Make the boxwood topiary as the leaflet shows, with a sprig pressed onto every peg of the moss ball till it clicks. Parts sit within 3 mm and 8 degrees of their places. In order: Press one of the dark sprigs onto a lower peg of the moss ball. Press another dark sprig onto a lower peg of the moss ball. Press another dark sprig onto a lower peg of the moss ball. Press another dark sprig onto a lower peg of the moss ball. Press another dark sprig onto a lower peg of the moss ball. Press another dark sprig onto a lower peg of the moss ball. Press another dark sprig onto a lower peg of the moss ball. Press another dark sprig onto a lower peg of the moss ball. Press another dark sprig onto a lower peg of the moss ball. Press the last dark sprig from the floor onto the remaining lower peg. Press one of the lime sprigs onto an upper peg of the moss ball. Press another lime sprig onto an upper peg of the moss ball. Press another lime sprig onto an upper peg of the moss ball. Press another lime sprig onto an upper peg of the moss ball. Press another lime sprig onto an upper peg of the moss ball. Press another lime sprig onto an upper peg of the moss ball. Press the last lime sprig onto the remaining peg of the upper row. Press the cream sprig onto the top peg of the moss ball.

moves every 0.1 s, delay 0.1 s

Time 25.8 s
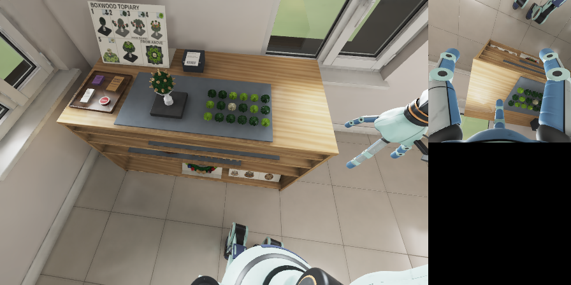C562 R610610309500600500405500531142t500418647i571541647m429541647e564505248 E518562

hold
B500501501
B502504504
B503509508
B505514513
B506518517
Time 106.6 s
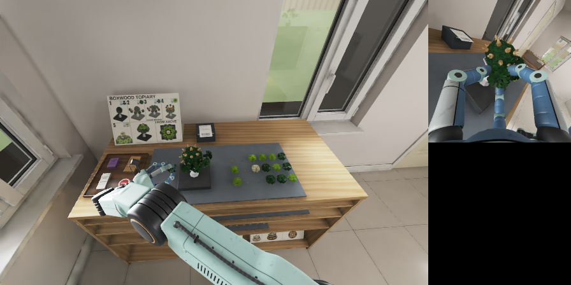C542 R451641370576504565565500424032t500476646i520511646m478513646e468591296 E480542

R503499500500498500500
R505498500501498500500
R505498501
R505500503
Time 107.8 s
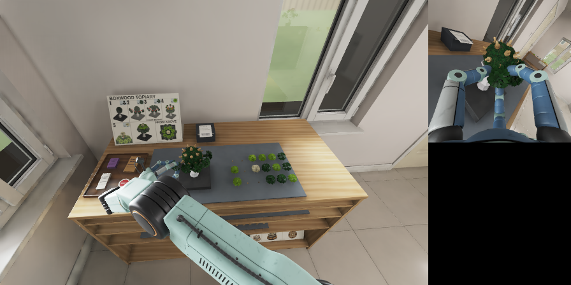C542 R456640372575503566566500425032t500476646i520511646m478513646e470586298 E480542

R501500501
hold
R501500501
R501501501
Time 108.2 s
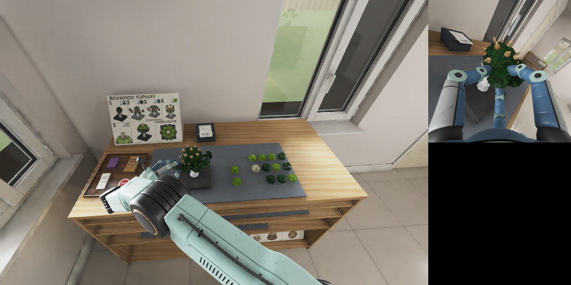C542 R456640373575503566566500425032t500476646i520511646m478513646e470586298 E480542

R502500501
R501500501
R501500501
R501500501
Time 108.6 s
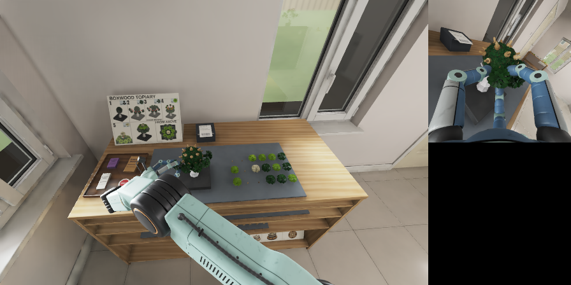C542 R457640373575503566566500425032t500476646i520512646m478513646e470585298 E480542

R502500501
R502500502i478486487
R502500502
R502500502
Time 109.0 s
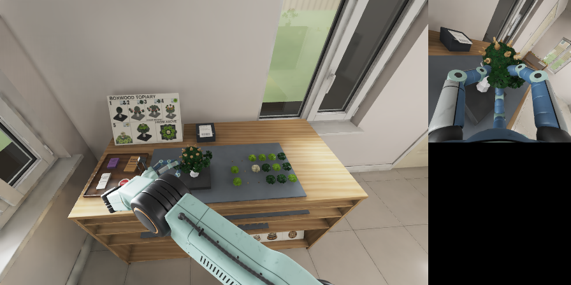C542 R457640373575503566566500425032t500476646i520511646m478513645e471585299 E480542

hold
R502500502
R502499502
hold
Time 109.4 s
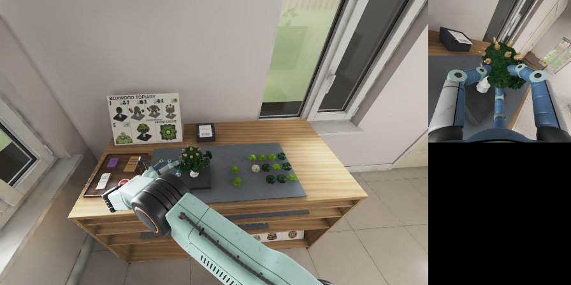C542 R458641374575503566566500425032t500476646i520511646m478513645e471585299 E480542

R501500502
R502500502
hold
R502499502
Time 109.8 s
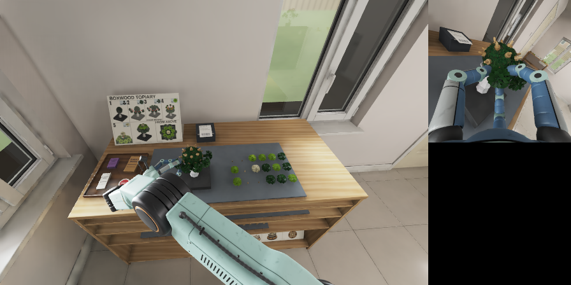C542 R458641374575503566566500425032t500476646i520511646m478513645e471585299 E480542

hold
hold
hold
R500500500
hold
hold
hold
R500500500
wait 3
Rt500514495i483489492m518490492
Rt500505499i494496498m506497498
Rt500499500i501500500m499500500
Rt500497500i502502500m497502500
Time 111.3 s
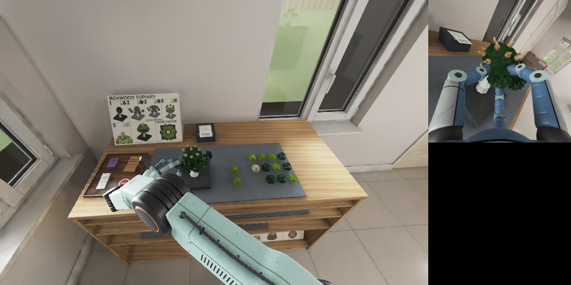C542 R458641374575503566566500425034t500475646i521512646m477513646e471585299 E480542

Rt500495500i504502500m496502500
hold
Ri504502500m499501500
Rt500498500i503502500
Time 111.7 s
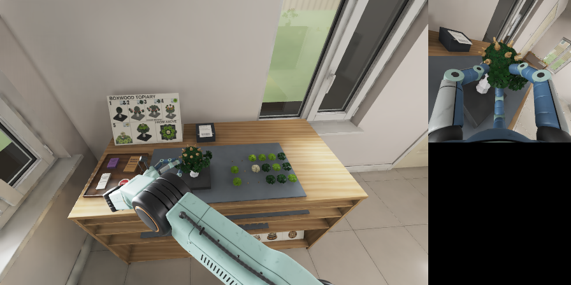C542 R458641374575503566566500425043t500470646i525514646m473515646e471585299 E480542

R499500499i503502500m500501500
R496499496499499500500
R492497493499498500500t500499500m499501500
R490494490499494499500
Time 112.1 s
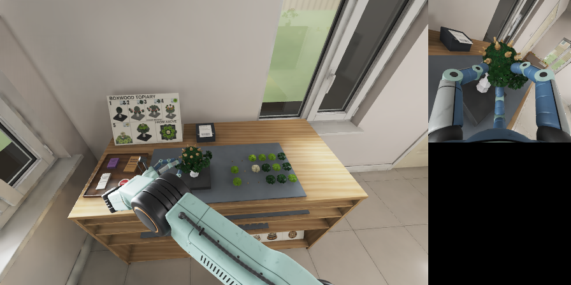C542 R457640373574504567567500426047t500469646i527516646m473516646e470584298 E480542

R489492488498490498500
R491490490496487499500
R492489492495484501500
R495489494495483503500
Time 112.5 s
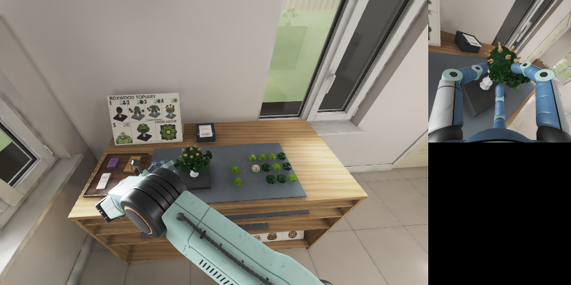C542 R452636369559507580580496441048t500468646i528516646m473516646e471571294 E480542

R498490495495483504500
R499490496494484506500
R499489498493485507500
R500490499493485509500
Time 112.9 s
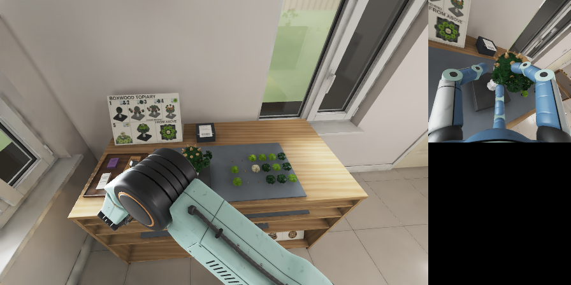C542 R451632368537518591593498462048t500468646i528516646m472516646e478554290 E480542

R501491500493486510500t500499500
R501491500492487511500
R501491501492488512500i501501500m499500500
R503491501491490512500
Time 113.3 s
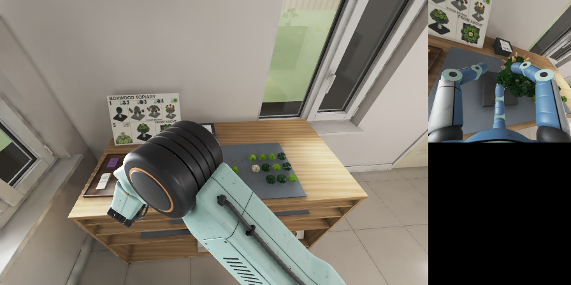C542 R450629368514532594598511481048t500467646i528516646m472516646e489539289 E480542

R504491502491491512500t500499500i502501500m498501500
R503491502491491513500
R503491503490491513500t500498500i502501500m498501500
R504492503489492513500
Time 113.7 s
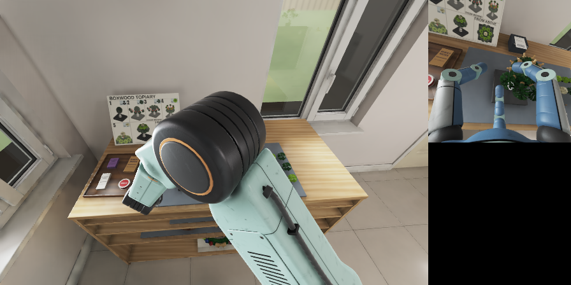C542 R451625369494545589596528492052t500466646i530517647m470517646e501528287 E480542

R505492503489492513500t500497500i502501500m498501500
R505491504488493513500
R506491505487494512500t500497500i503502500m497502500
R506491506487494512500
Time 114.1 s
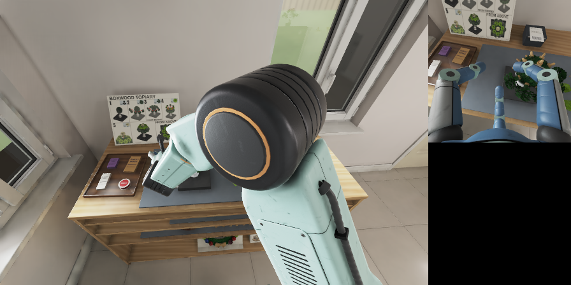C542 R453622370476557579590544495057t500463647i532518647m468518646e513521286 E480542

R507491506486494511500t500496500i503502500m496502500
R507492507485494510500
R508492508484495508500t500495500i504502500m496502500
R509492509484495506500
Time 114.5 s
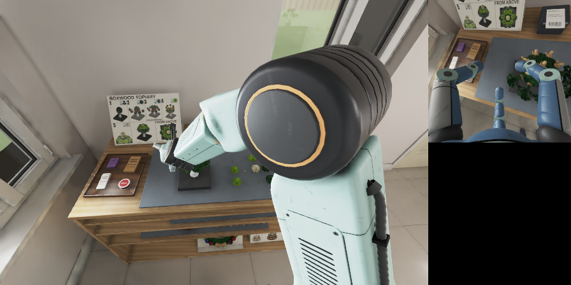C542 R456619372461568562583555491065t500459647i535520647m465520646e522517286 E480542

R508490510483495505500t500495500i505503500m495503500
R509492510482496502500
R511494511482497499500t500495500i505503500m495503500
R512494512482497496500t500496500
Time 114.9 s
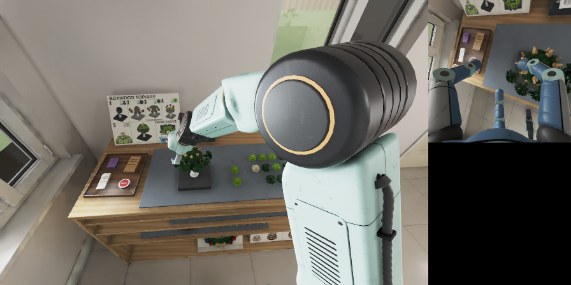C542 R460616376456580540582555481076t500454646i540523647m460523646e526518289 E480542

R511495512483497494500t500495500i505503500m496503500
R511496512484499491500t500495500i504503500m496503500
R511497512485500489500t500495500i505503500m495503500
R512499512486501487500t500495500i505502500m495503500
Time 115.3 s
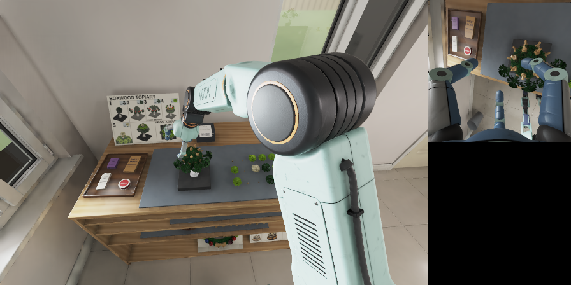C542 R465614381466592519588538471088t500448647i545526647m455526646e524524298 E480542

R511501511488502486500t500495500i505502500m495503500
R510502511490503485500t500495500i504502500m496502500
R510504511492504485500t500495500i504503500m496502500
R510506510494505486500t500497500
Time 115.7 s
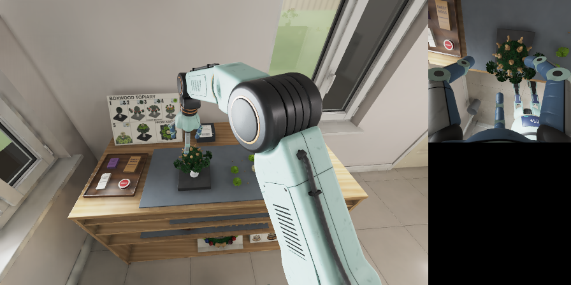C542 R471615385487599505592514463100t500441647i550529647m450529646e518534308 E480542

R508509508495504489500
R505511505497503493500
R503513503499502495500
R501508501
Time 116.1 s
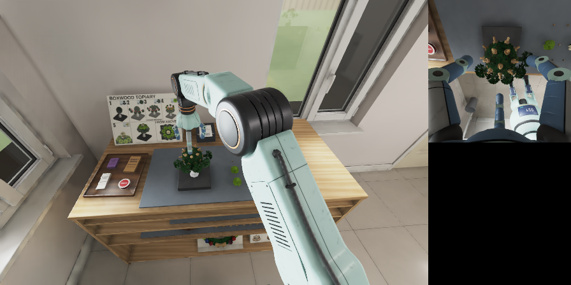C542 R474619388499600500591501458103t500440647i552530647m448530646e514541313 E480542

hold
hold
hold
R500503500
R499505500
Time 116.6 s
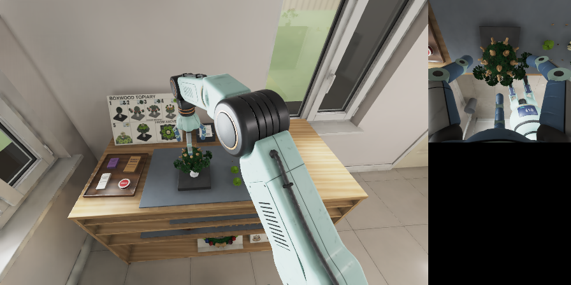C542 R474620388500600500591500458103t500440647i552530647m448530646e514541313 E480542

R499506500500501500500
R500506499
R500506499500501500500
R500506500
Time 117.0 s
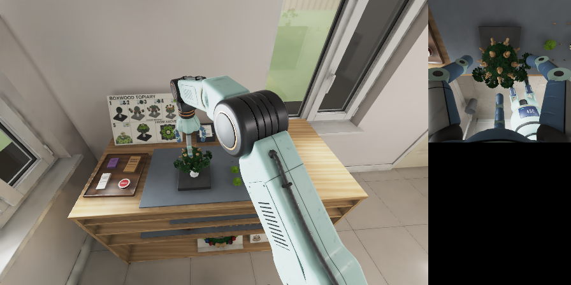C542 R473623388500600500590500457103t500440647i552530647m448530646e514541313 E480542

R500506500
R500506500
R500506500
R500506500
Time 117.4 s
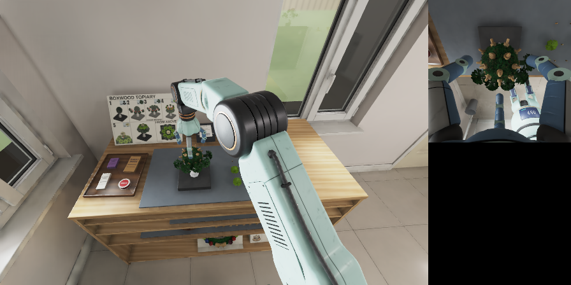C542 R473626388500600500590500457103t500440647i552530647m448530646e514542314 E480542

R500506500t500501500i500499500m501500500
R500506500
R500505500
R500505500i499500500
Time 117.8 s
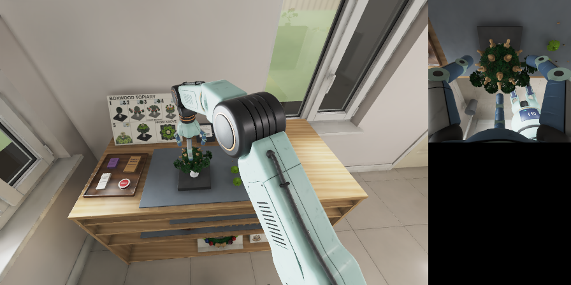C542 R473628388500600500590500457102t500441647i552529647m449530646e513543314 E480542

R500506500
R500506500
R500505500t500502500i497498500m504497500
R500505500t500508500i490494500m511493500
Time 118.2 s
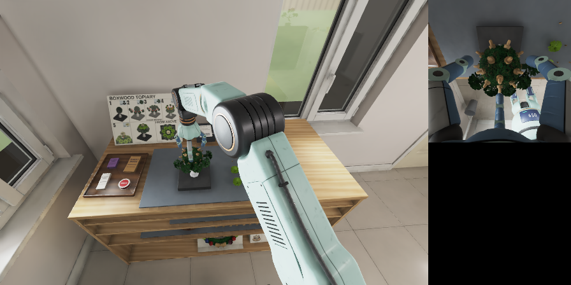C542 R473631388500600500590500457101t500442647i551529647m450529646e513543314 E480542

R500505500t500503500i496498500m505497500
R500506500i500501500m499501500
R500506500i503502500
R500506500
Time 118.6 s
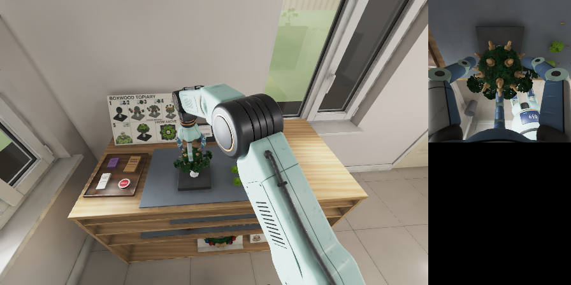C542 R473633388500600500590500457093t500445647i547528647m453527646e513544315 E480542

R500505500t500501500i497498500m503498500
R500505500i499499500m501499500
R500504500
hold
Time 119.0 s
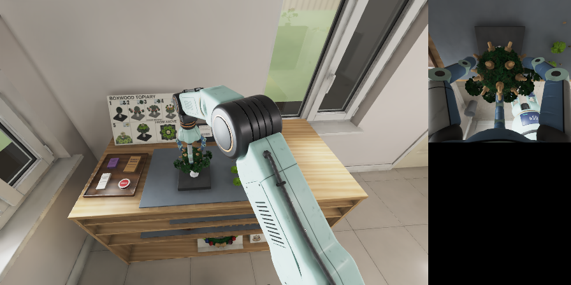C542 R473635388500600500590500457091t500445647i546527647m454526646e513545315 E480542

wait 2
Rt500511500i490494500m511494500
hold
Rt500511500i490494500m502499500
Rt500505499i493496499m508496499
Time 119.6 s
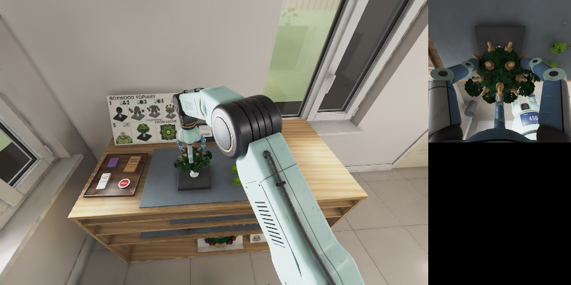C542 R473635388500600500590500457081t500453647i542524647m456525647e513545315 E480542

Rt500517496i477487494m524486494
Rt500528492i464479486m538478486
Rt500531491i460477483m541476484
hold
Rm540477484
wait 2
R500501500500499500500
R500501500500497500500
R500501500500496500500
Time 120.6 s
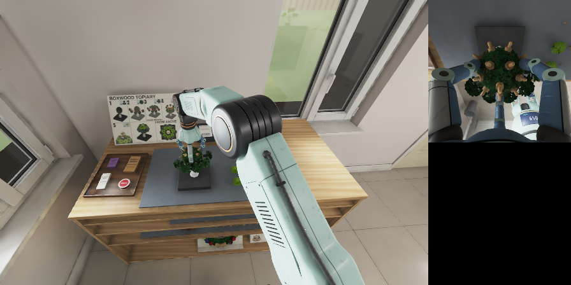C542 R473635388500600500591500458077t500454646i540523646m458524646e513545315 E480542

R500501500500496500500
R499501500500496500500
R499501500500496500500i463477484m542480484
R499501499500495500500
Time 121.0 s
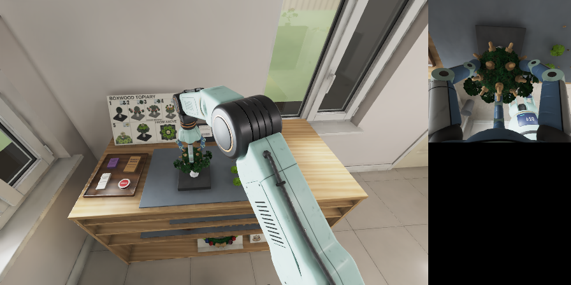C542 R473635388500600500592500462077t500454646i538525646m456522646e513545316 E480542

R499501499500495500500i465475484m543482484
R499501499500494500500
R499501499500493500500i466474484m545483484
R499501499500493500500
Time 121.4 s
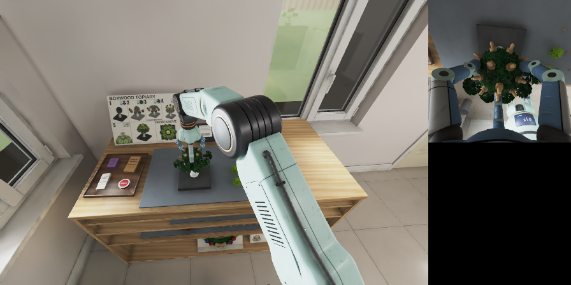C542 R473635388499600500594500466077t500455646i537526646m456521646e513545315 E480542

R499501499500493500500i467471484m546485483
R500501499500493499500
R500501499500494499500i468469484m548487483
hold
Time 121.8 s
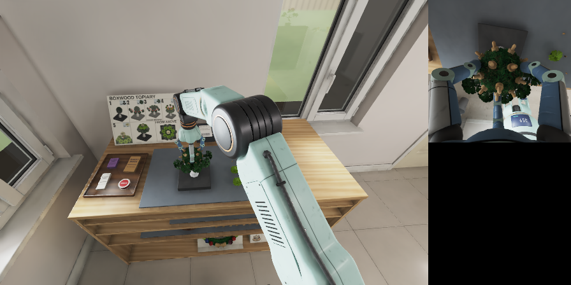C542 R473635388499600500595501470077t500455646i536528646m455520646e513545315 E480542

R499502499500494500500i469468484m549489483
hold
R500502499500494499500i470466483m549491482
R500502499500493499500
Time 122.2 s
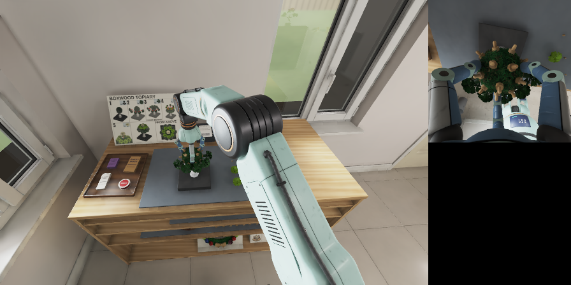C542 R473635388499600500596501472077t500456646i536528646m455520646e513545315 E480542

Ri470465483m550492482
R500502499499494499500i471464483m551493482
R500502500499493499500
Ri471463483m550495482
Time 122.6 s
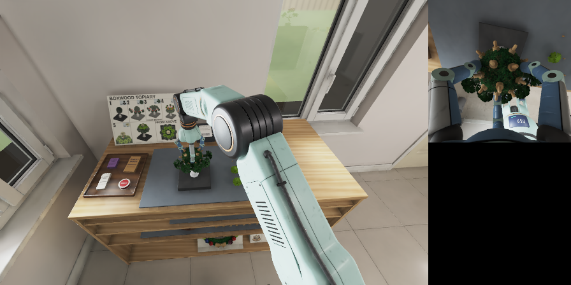C542 R473635388499600500596501473076t500456646i536528646m456520646e513545316 E480542

R500502500500493499500
Rt499528492i471462482m550495482
R500504500t499524494i475467486m543496486
Rt499519496i480471490m534497491
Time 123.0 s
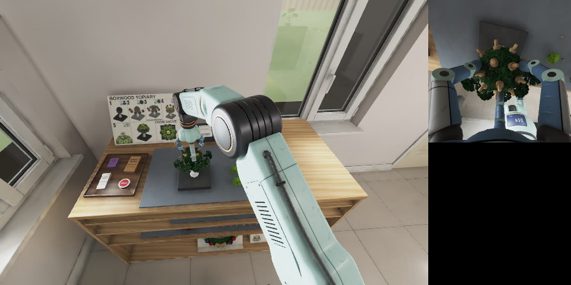C542 R473634388500600500597500475073t500456646i538524646m462524645e513545316 E480542

Rt499515498i486474493m527498495
Rt499510499i488487497m515495498
R499505501500499500500t500504500i496497500m504497500
R499505501500504501500t500500499i500504500m498498500
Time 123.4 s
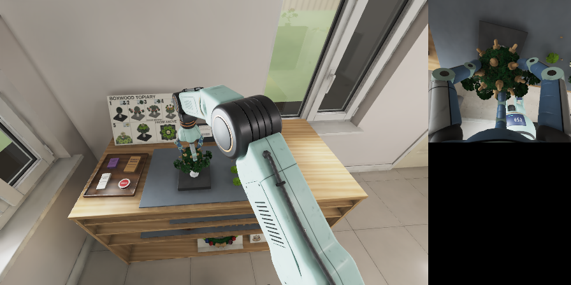C542 R473634388500600500597500476073t500455646i539519646m463527645e512545316 E480542

R499505500500507501500t500498499i502505500m496499500
R500506500500509500500t500495500i503506501m495499501
R499505500500511500500t500494501i504505501m494499501
R499504500500511500500t500495501i504504501m495498501
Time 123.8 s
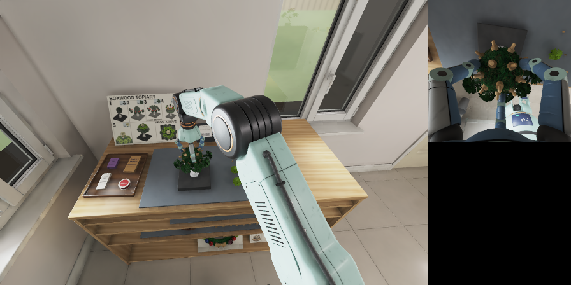C542 R473635388500600500593500464083t500451646i543525646m458528646e513545316 E480542

Ri503502500m496498501
R500502500501502500500t500499500i501500500m497498501
Rt500501500i499499500m500499500
R500500500m502500500
